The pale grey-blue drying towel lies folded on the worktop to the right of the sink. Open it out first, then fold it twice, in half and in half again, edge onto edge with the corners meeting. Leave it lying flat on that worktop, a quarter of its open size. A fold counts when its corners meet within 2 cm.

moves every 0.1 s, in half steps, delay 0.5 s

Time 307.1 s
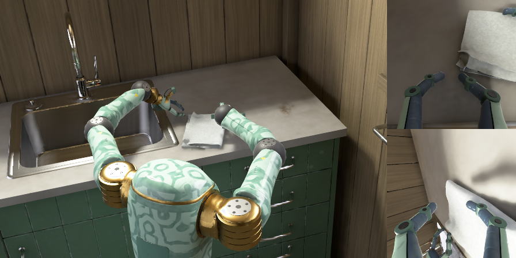C532 R510730638497550587502587450036t500476597i500523597e537707542 L476733654573564525514522403016t500513596i500487596e418707586

L521468480480508530500
L525474481479508527500
L536486483482508524500
L546498485485506522500
L547506488489506517500
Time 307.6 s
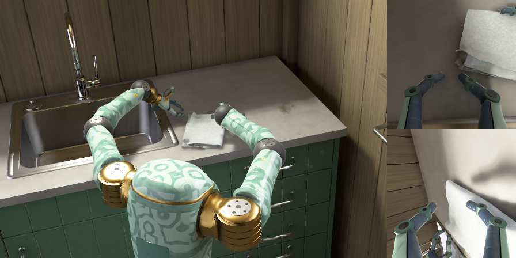C532 R510730638497550587502587450036t500476597i500523597e537707542 L476731653569570521511518402016t500513596i500487596e421704587

L539514488491504513500
L525522488
L512524489
L496520492500500500500
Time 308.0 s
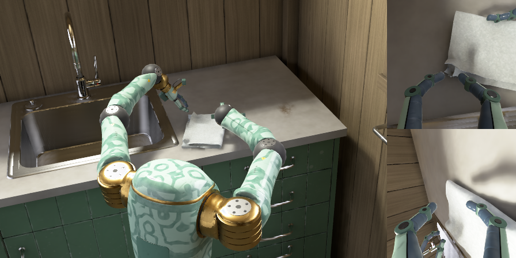C532 R510730638497550587502587450036t500476597i500523597e537707542 L481728651556582508504507400016t500513596i500487596e433700589

L488512492
L484506492
L481506492
L483506493
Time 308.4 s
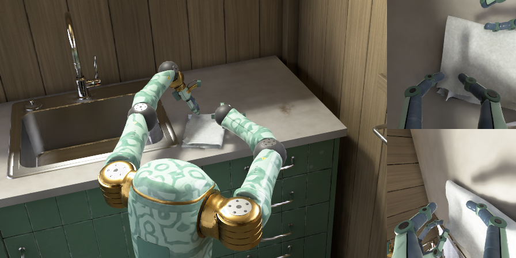C532 R510730638497550587502587450036t500476597i500523597e537707542 L490731649548588500500500400016t500513596i500487596e450700588

L486504493
L487506494
L490506493
L496504492
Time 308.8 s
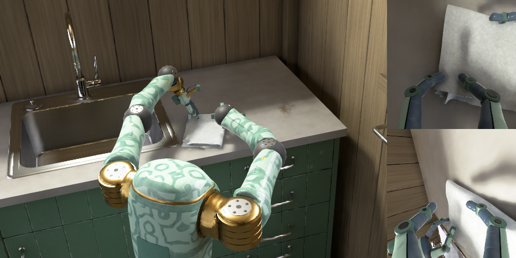C532 R510730638497550587502587450036t500476597i500523597e537707542 L488734650548588500500500400016t500513596i500487596e446701589

Li500501500
Lt500497499i500504499
Lt500493497i500511496
Lt500489495i500516493
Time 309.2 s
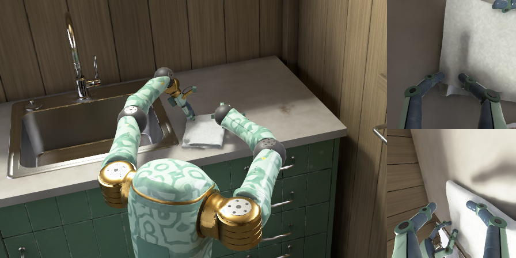C532 R510730638497550587502587450036t500476597i500523597e537707542 L485736650548588500500500400016t500513596i500487596e443702589

Lt500491497i500513495
Lt500495499i500505498
Lt500498500i500502500
Li500501500
